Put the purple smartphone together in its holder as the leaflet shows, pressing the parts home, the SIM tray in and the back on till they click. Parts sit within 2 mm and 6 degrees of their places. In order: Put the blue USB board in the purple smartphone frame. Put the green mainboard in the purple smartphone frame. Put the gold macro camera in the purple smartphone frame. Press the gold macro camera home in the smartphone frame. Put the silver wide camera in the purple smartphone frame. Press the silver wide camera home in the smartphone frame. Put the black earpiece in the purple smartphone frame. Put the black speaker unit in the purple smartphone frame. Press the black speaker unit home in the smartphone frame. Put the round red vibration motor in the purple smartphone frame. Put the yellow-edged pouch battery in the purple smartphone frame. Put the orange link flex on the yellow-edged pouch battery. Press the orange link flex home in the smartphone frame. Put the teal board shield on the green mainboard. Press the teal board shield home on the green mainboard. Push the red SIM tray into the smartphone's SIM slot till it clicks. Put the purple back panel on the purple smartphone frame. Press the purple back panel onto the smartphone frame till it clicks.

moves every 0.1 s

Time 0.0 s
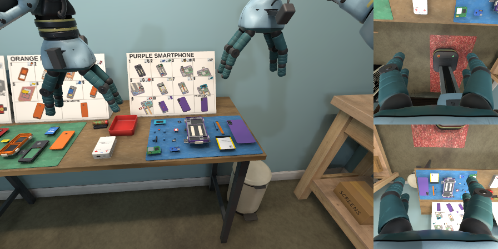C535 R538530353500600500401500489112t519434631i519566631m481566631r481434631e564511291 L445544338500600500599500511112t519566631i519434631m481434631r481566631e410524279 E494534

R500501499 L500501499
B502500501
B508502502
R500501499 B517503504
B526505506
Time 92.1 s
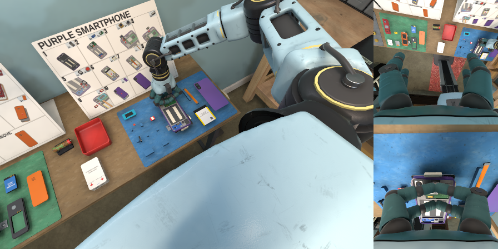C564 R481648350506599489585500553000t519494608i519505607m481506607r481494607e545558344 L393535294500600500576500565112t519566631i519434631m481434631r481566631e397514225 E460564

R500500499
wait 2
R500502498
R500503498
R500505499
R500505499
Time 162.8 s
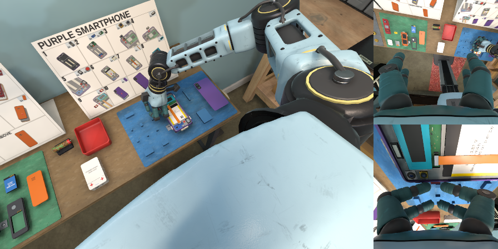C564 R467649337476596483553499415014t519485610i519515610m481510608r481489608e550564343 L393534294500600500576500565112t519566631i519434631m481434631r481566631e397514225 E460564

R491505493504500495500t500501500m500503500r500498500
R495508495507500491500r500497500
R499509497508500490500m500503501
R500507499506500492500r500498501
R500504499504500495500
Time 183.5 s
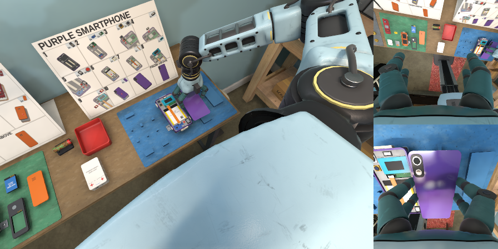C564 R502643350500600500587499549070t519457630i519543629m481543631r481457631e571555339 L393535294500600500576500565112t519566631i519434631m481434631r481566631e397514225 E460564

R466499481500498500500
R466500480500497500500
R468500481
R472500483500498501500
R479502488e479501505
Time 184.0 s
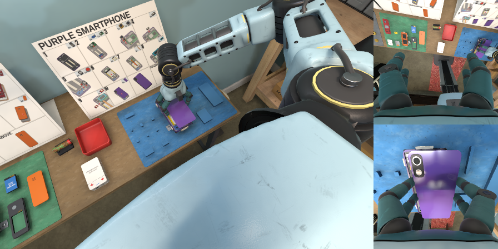C564 R488643342500600500585499552070t519457630i519543629m481543631r481457631e559557343 L393535294500600500576500565112t519566631i519434631m481434631r481566631e397514225 E460564

R486504491500499501500
R493504495
hold
hold
hold
R499502499
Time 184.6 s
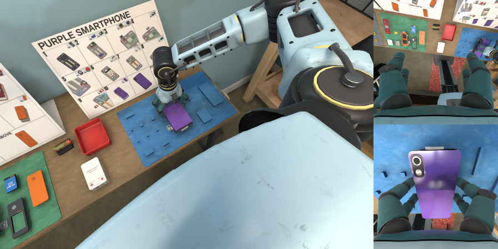C564 R485644341500600500585500552070t519457630i519543629m481543631r481457631e555557343 L393535294500600500576500565112t519566631i519434631m481434631r481566631e397514225 E460564

R499504499500499500500
R500505499
R500505499
R500504499
R500504499
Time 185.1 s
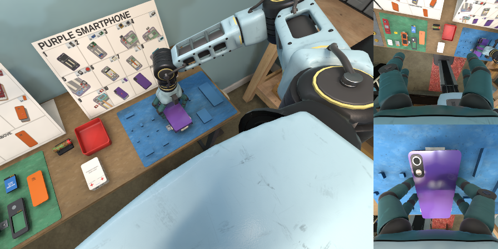C564 R485646341500600500585500553070t519457630i519543629m481543631r481457631e554558343 L393535294500600500576500565112t519566631i519434631m481434631r481566631e397514225 E460564

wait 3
R500503498t500502500i500497500m500497500r500503500
R499504498t500501500i500500501m500500501r500501500
Rt500498501i500502502m500502500r500498500
R500504498t500496501i500503502m500503500r500496500
R500503499
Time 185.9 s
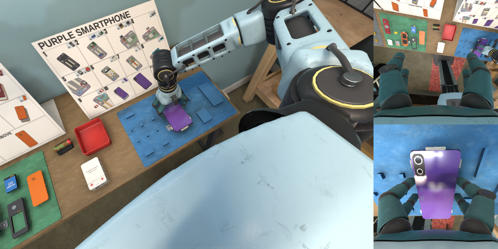C564 R485647341500600500585500553076t519454631i519546630m481546631r481455631e554558343 L393535294500600500576500565112t519566631i519434631m481434631r481566631e397514225 E460564

R500501499
R500498499i500501500
R500495498
R500492498
R500490498
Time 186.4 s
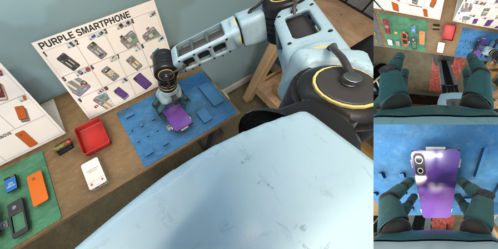C564 R485646341500600500585500553079t519452631i519547631m481547631r481453631e554558343 L393535294500600500576500565112t519566631i519434631m481434631r481566631e397514225 E460564

R503491494
R506494490
R505498490500499499500
R503500494
hold
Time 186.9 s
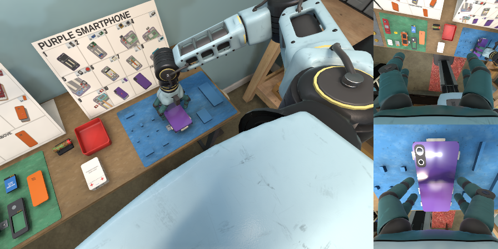C564 R487643339500600500584500554079t519452631i519547631m481547631r481453631e556557343 L393535294500600500576500565112t519566631i519434631m481434631r481566631e397514225 E460564

R500500499500500500500
hold
Rt500505498i500494497m500494496r500506496
R500503498t500512488i500485485m500485485r500515485
R500505498500501500500t500515484i500482482m500482482r500518482
R500507498t500514484i500486484m500486485r500514485
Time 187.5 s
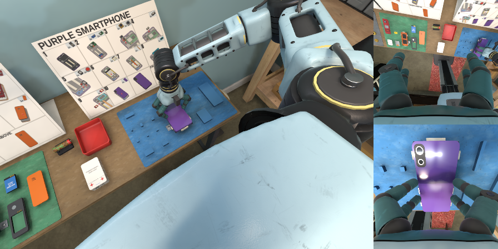C564 R487644339500600500584500554055t519464622i519535621m481535620r481465621e556557343 L393535294500600500576500565112t519566631i519434631m481434631r481566631e397514225 E460564

R500507499t500510489i500491490m500491490r500509490
R501507499t500501499i500498499m500498499r500502499
R501506498t500502498i500498498m500498498r500502498
R500506498i500498499m500498499r500502499
R500506498t500504498i500496498m500496498r500504498
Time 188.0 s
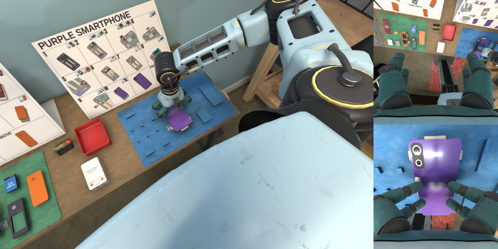C564 R487646338500600500585500553039t519472613i519527613m481527612r481473613e555558343 L393535294500600500576500565112t519566631i519434631m481434631r481566631e397514225 E460564

R500507499t500500499i500500499m500500499r500500499
R500507499t500502499i500497498m500497498r500503498
R500506499t500499500i500502500m500502500r500498500
R500504498t500502499i500498499m500498499r500502499
R500503498t500500499i500501500m500502500r500499500
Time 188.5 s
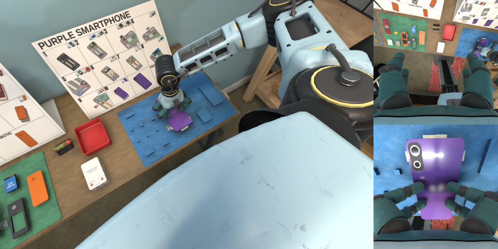C564 R487649339500600500585500553034t519474611i519525611m481525610r481475611e555559343 L393535294500600500576500565112t519566631i519434631m481434631r481566631e397514225 E460564

R500504498i500501500
R500504499i500502500r500498500
R500505499t500499500
hold
R500501499i500502501m500502501
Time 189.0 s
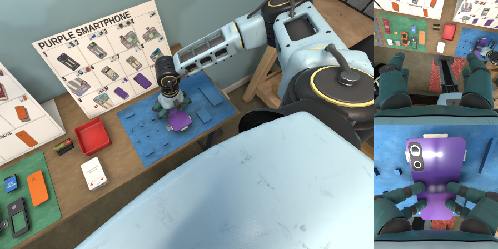C564 R487649339500600500585500553034t519475609i519525609m481525609r481475609e554560343 L393535294500600500576500565112t519566631i519434631m481434631r481566631e397514225 E460564

Rr500497501
Rt500498501
Ri500502501m500502501
hold
R500501499i500502501m500502501r500497501
Rt500498501
R500498499
R500495499i500502501m500502501
R500494499t500499501m500501501r500499501
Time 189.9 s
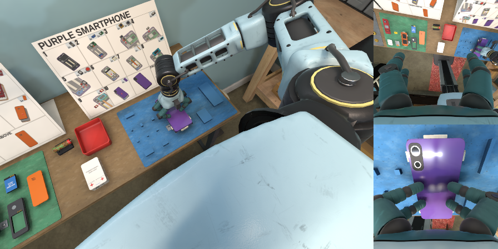C564 R487649339500600500585500553037t519474611i519526611m481526611r481474611e555559343 L393535294500600500576500565112t519566631i519434631m481434631r481566631e397514225 E460564

Rt500500499i500500499m500500499r500500499
Rt500501499i500500499m500499499r500500499
hold
hold
R500490498t500499501i500501501m500501501r500499501
R501478497t500496503i500504503m500504503r500496503
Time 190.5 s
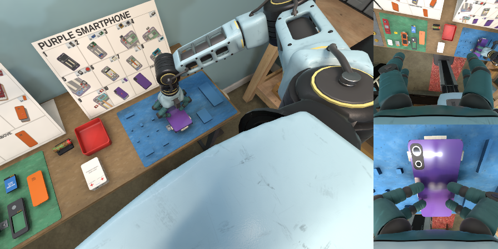C564 R487647338500600500585500553035t519474610i519526610m481526610r481474610e555558343 L393535294500600500576500565112t519566631i519434631m481434631r481566631e397514225 E460564

R505463491
R509457485
R508467487500500500500t500499501
R504483492i500501501r500499501
R501496497
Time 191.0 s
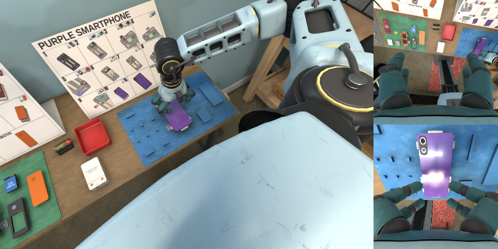C564 R489632335499600500585500553042t519471613i519529613m481529613r481471613e562554342 L393535294500600500576500565112t519566631i519434631m481434631r481566631e397514225 E460564

hold
hold
hold
hold
R506487489t500489512i500513515m500514516r500487515
R511476481t500476518i500522518m500523518r500478518
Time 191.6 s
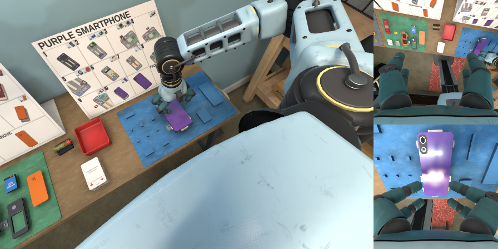C564 R489632335500600500585500553043t519471614i519530614m481529613r481470614e562553342 L393535294500600500576500565112t519566631i519434631m481434631r481566631e397514225 E460564

R512473479t500466515i500534515m500534515r500466515
R510479483t500475507
R505488490i500517501
Rt500496500m500507500
Rr500498500
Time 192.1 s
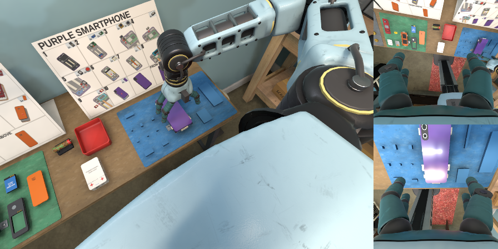C564 R493622328499600500585500553112t519435631i519566631m481565631r481435631e567551341 L393535294500600500576500565112t519566631i519434631m481434631r481566631e397514225 E460564

Rm500501500r500499500
hold
hold
hold
hold
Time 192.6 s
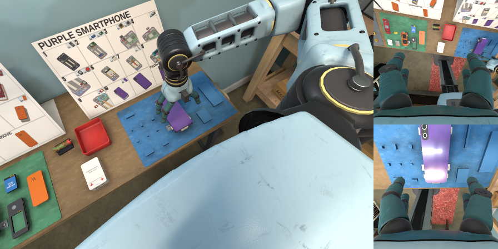C564 R493622328500600500585500553112t519434631i519566631m481566631r481434631e567551341 L393535294500600500576500565112t519566631i519434631m481434631r481566631e397514225 E460564

hold
hold
hold
hold
hold
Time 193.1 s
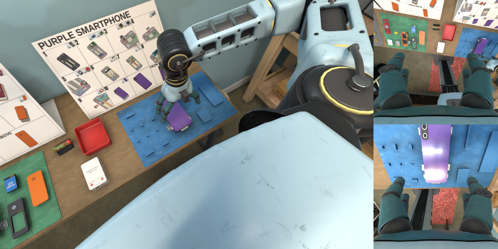C564 R494622328500600500585500553112t519434631i519566631m481566631r481434631e567551341 L393535294500600500576500565112t519566631i519434631m481434631r481566631e397514225 E460564

done
